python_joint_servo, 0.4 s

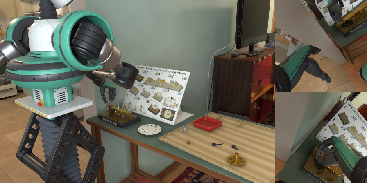R joints 54 -10 -88 73 15 -81 84, 411 200 922, 2 1 -100, 100 5 2, 20, tips 15 29 124, 24 65 125, 7 64 126, -10 40 66, -21 39 60. L joints -57 20 37 139 45 -54 -8, 229 382 941, 0 1 -100, -100 0 0, 96, tips 15 12 123, 21 -106 124, 4 -106 125, -13 -107 122, -28 -104 102. Torso joints 396. Base. Camera -470 -890 1390, 69 66 -29, 68 -73 -5
right.servo_j([0.935, -0.170, -1.532, 1.269, 0.259, -1.418, 1.468])
right.gripper.move(0.020)
right.move_thumb(0.015, 0.029, 0.124)
right.move_index(0.024, 0.065, 0.125)
right.move_middle(0.007, 0.064, 0.126)
right.move_ring(-0.010, 0.040, 0.066)
right.move_little(-0.021, 0.039, 0.060)
left.servo_j([-0.991, 0.354, 0.645, 2.420, 0.792, -0.937, -0.137])
left.gripper.move(0.096)
left.move_thumb(0.015, 0.012, 0.123)
left.move_index(0.021, -0.106, 0.124)
left.move_middle(0.004, -0.106, 0.125)
left.move_ring(-0.013, -0.107, 0.122)
left.move_little(-0.028, -0.104, 0.102)
torso.move(0.396)
base.move(0.000, 0.000, 0.000)

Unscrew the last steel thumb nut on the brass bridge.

right.servo_j([1.011, -0.016, -1.576, 1.386, 0.448, -1.089, 1.032])
right.gripper.move(0.003)
right.move_thumb(0.016, 0.040, 0.121)
right.move_index(0.023, 0.059, 0.124)
right.move_middle(0.006, 0.056, 0.123)
right.move_ring(-0.010, 0.040, 0.063)
right.move_little(-0.020, 0.039, 0.057)
left.servo_j([-0.990, 0.355, 0.644, 2.418, 0.793, -0.936, -0.138])
